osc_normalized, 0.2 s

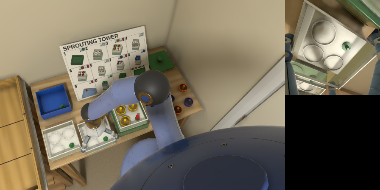R 337 215 39, 0 0 -100, -100 0 0, 142, tips 0 -90 142, 80 46 141, -81 46 140. Base. Camera -35 242 1047, 42 -27 -86, -41 -91 9

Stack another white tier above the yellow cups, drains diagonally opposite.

[0.000, 0.000, 0.000, 0.000, 0.000, 0.000, -1.00, 0.000, 0.009, 0.007, -0.014, -0.010, 0.000, 0.018, -0.010, 0.007, 0.000, 0.000, 0.000]
